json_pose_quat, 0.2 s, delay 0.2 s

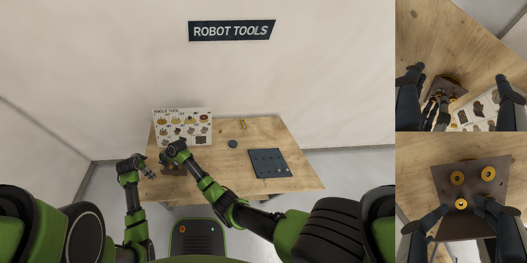R 458 173 95, 0 0 -100, -8 -100 0, 46, tips 0 -32 145, 12 30 146, -12 32 146. L 447 307 97, 13 -22 -97, 86 50 0, 126, tips 0 75 145, 12 -74 147, -12 -74 147. Base. Head 0 52. Camera 108 2 887, 62 0 -78, 0 -100 0
{"right": {"position": [0.458, 0.173, 0.095], "rotation": [0.002, 0.999, -0.039, 0.002], "gripper": 0.046, "thumb": [0.000, -0.032, 0.145], "index": [0.012, 0.030, 0.146], "middle": [-0.012, 0.032, 0.146]}, "left": {"position": [0.447, 0.307, 0.097], "rotation": [0.114, 0.494, 0.860, -0.065], "gripper": 0.126, "thumb": [0.000, 0.075, 0.145], "index": [0.012, -0.074, 0.147], "middle": [-0.012, -0.074, 0.147]}, "base": [0.000, 0.000, 0.000], "head": [0.001, 0.901]}

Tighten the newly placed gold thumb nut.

{"right": {"position": [0.459, 0.129, 0.095], "rotation": [0.002, 1.000, 0.001, 0.001], "gripper": 0.118, "thumb": [0.000, -0.070, 0.146], "index": [0.012, 0.070, 0.147], "middle": [-0.012, 0.070, 0.147]}, "head": [-0.001, 0.901]}
